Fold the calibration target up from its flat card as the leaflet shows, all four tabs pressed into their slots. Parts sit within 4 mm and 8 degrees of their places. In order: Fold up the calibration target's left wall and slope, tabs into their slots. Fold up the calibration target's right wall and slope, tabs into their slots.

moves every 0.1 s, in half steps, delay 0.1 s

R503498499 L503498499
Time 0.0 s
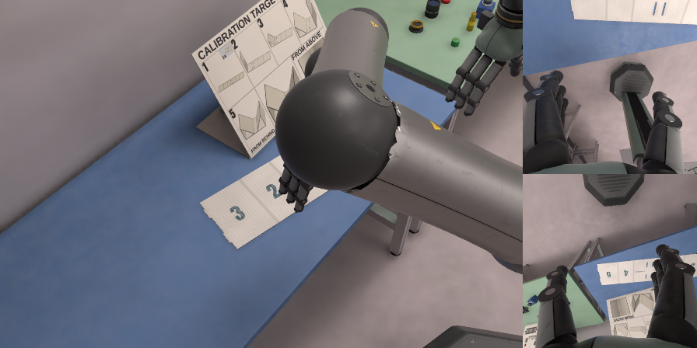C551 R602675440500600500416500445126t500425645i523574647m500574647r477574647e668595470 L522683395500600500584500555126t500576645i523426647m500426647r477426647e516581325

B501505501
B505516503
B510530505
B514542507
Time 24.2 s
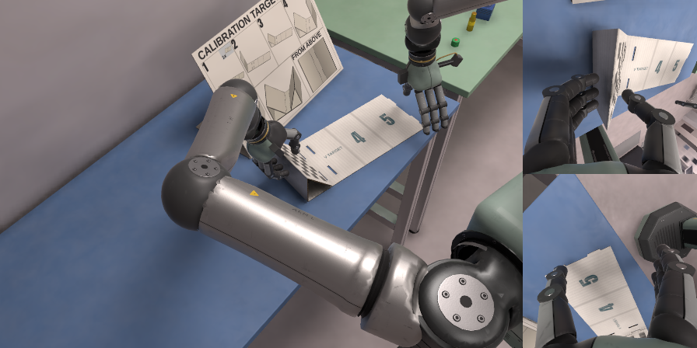C551 R593737489515599493534488407126t500424645i523574647m500574647r477574646e642629468 L506732448540587528571451551032t500527645i523477647m500477647r477477647e476642356

R525534507492462497500 L495506496513500481500t500497500i500502500m500502500r500502500
R510524501496480499500 L497504497508500488500t500485495i500509498m500509498r500509498
R503508499498492499500 Lt500499500i500501500m500501500r500501500
L501500496t500500501
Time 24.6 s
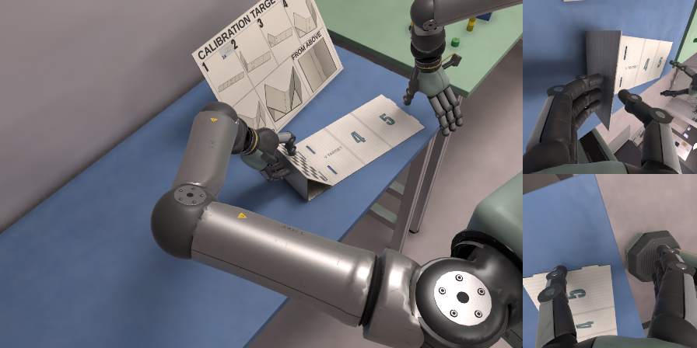C551 R598744490518598492556483419126t500424645i523574647m500574647r477574646e643634469 L505733448550579535565439546018t500519643i523483646m500483646r477483646e472648349

Lt500504502
hold
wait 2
R499498497 L499500497
hold
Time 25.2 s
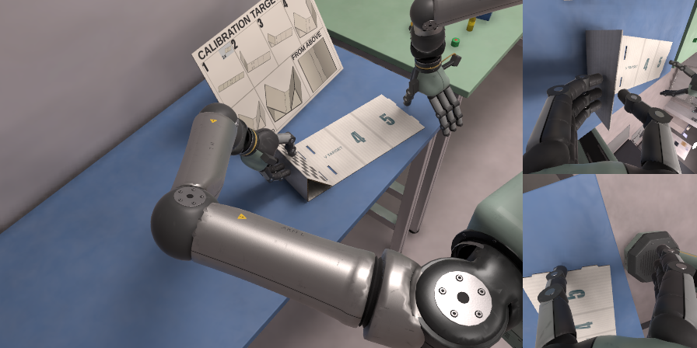C551 R598744490518598491556483419126t500424645i523574647m500574647r477574646e642634469 L505733448550579535564439546023t500521645i523481647m500481647r477481647e472648349

hold
hold
R500514500 L508512503502500501500
R500528500502502501500 L512526508
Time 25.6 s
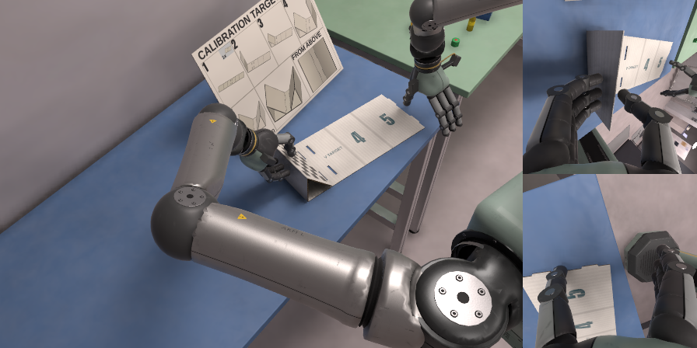C551 R597744490518598491556483419126t500424645i523574647m500574647r477574646e642634469 L505733448550579535564439546023t500521645i523481647m500481647r477481647e472649349

R499526497 L511528506
R496514494e492520504 L504522501
R491506488e492522504 L501514498
R486504486497500501500e490520503 L501510498
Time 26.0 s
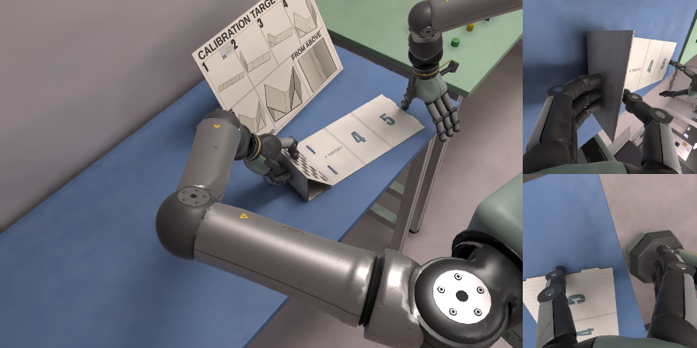C551 R596748490517598493555484418126t500423644i523574647m500574647r477574646e642638470 L506738449550579536565439545025t500524645i523480647m500480647r477480647e472651351

R493500491491498507500t500502501 L501508498t500497499
R498496495486498514500 Lt500496499
R503488499482498521500t500503501
R506480502481496525500 Lt500495499
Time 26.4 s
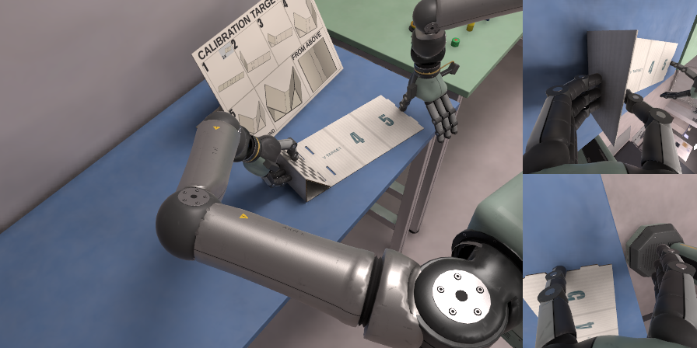C551 R595748489510599487555484418126t500423645i523574647m500574647r477574646e646640471 L506739449550579536565439546027t500524645i523480647m500479647r477479647e472652351

R505472504480496527500t500502501 Lt500494499
R503468503482498528500
R498466499486498523500 Lt500493499r500502500
R494466492491498514500 Lt500493498m500502500
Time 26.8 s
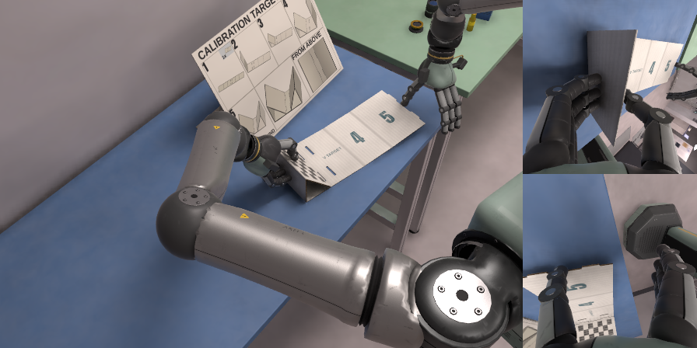C551 R596742490491596474559484421126t500425645i523574647m500574647r477574646e658641470 L506739449550579536565439546027t500524646i523479647m500479647r477479647e472652351

R486462486497498509500 L505504498501500498500t500493498i500502500
R476458479502498507500 Lt500493498
R464460470507500515500t500501500 Lt500493498r500503500
R456464463510502525500 L504504499i500503499m500503499r500504499
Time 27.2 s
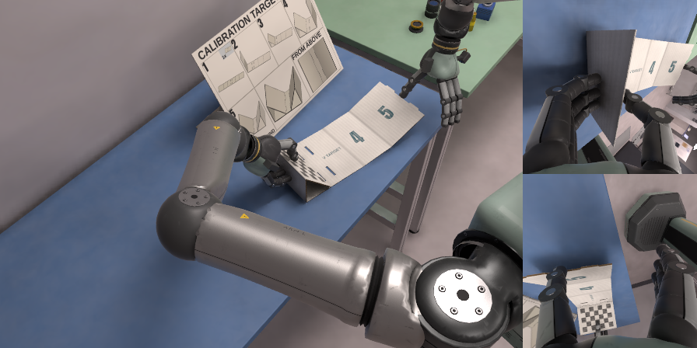C551 R593734488484595474558488420126t500424645i523574647m500574647r477574646e664639469 L506739449550579536565439546027t500523645i523479647m500478647r477478647e472652351

R454466461508504530500 Lt500492497m500504499
R452470456501504532500 Li500504499r500504499
R451476457495502526500t500502501e524510493 Lt500491497r500504499
R454480463491498518500t500501500 Lm500504499r500505499
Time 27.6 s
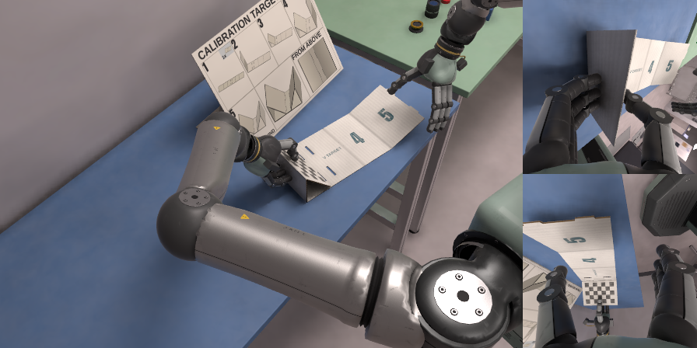C551 R583727479462590480555504417126t500425645i523574647m500574647r477574646e676641466 L506739449550579536564439546027t500524645i523479647m500479647r477479647e472652351

R459494471492498512500t500499500 Lt500490497
R469512479492498504500t500499500 Lm500504499
R484536490494498500500 Lt500489497i500504499
R494556498496498499500 Lm500505500
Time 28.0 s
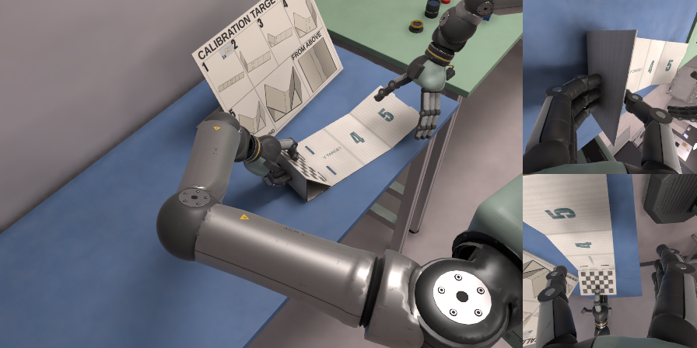C551 R574728474457587474556503417126t500424645i523574647m500574647r477574646e675643467 L506739449550579536564439545027t500524645i523479647m500479646r477479647e472652351

R502564501496498499500 Lr500505499
R506556500498498499500 Lt500488496
R504534499 Li500505500m500505499r500505499
Lt500487496
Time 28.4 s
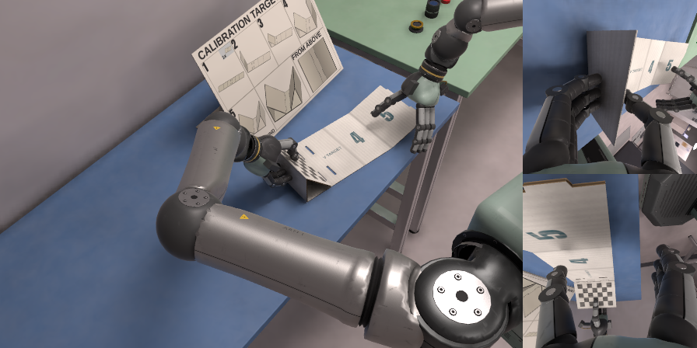C551 R575741474459586471557500418126t500424645i523574647m500574647r477574646e671648469 L506739449550579536564439545027t500524645i523479646m500479647r477480647e472652351

hold
Lt500486496i500505499r500505499
R502496501
R504488501502498494500 Lr500506499
R509476505504498489500 Lt500485495m500506498
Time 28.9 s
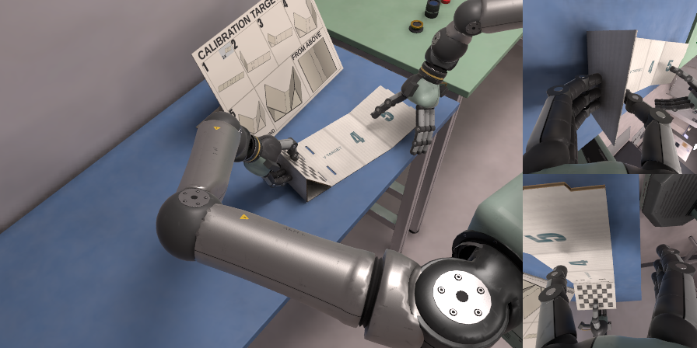C551 R575741474458586472557501418126t500424645i523574647m500574647r477574646e671649469 L506739449550579536564439546026t500524645i523480647m500480647r477480647e472652351

R521466518504498482500e476462502
R539462528507498475500 Li500505498
R551470535511498470500 Lt500484495
R559482538509498467500
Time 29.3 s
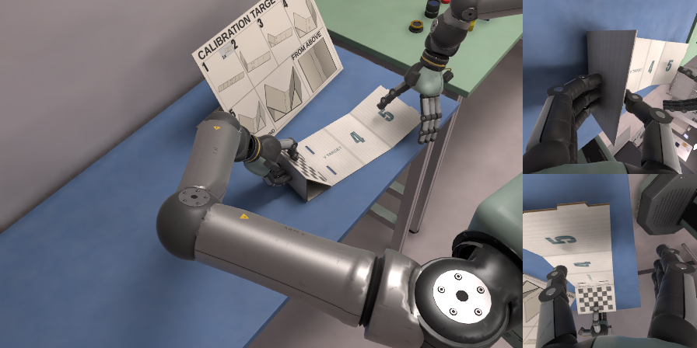C551 R580735478470592474558496419126t500424645i523574647m500574647r477574646e667641469 L506739449550579536565439546026t500524645i523480647m500480647r477480647e472652351

R560494540509496467500
R556506539509496467500 Lt500483494r500506498
R544522530509498469500
R530532523509498474500 Li500506499m500506498
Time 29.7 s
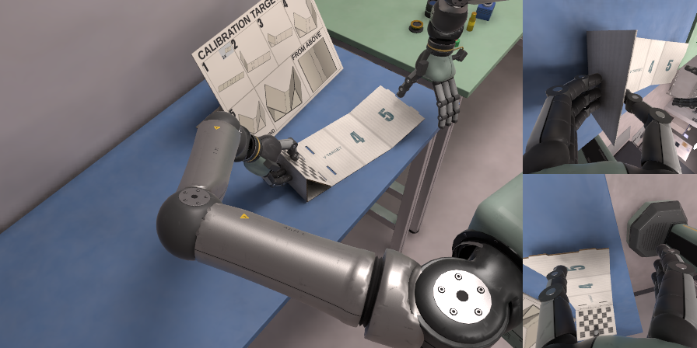C551 R593733487494598481558488420126t500424645i523574647m500574647r477574646e660635469 L506739449550579536565439545026t500523645i523480647m500480647r477480647e472652351

R517530512507498479500 Lt500482494
R504524501502498488500 Lr500507498
R498520495497498503500
R494520494492500512500 Lt500482493i500506498
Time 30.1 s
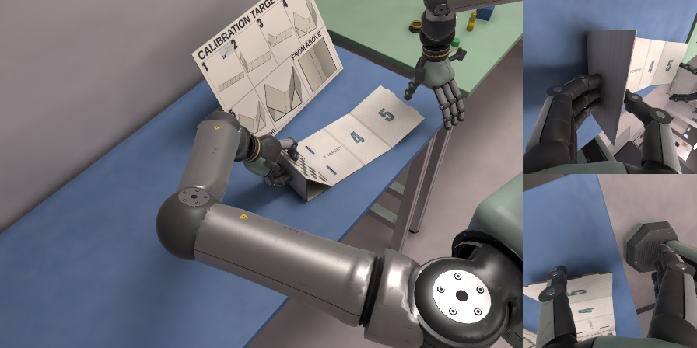C551 R598740491509598485557483420126t500424645i523574647m500574647r477574646e651636470 L506739449550579536565439545026t500523645i523479647m500479647r477479647e472652351

R491512490493500514500 Lt500481493m500507498
R485502488496500511500
R487490489500500506500 Li500507498
R490482492e499486497 Lt500481493r500508498
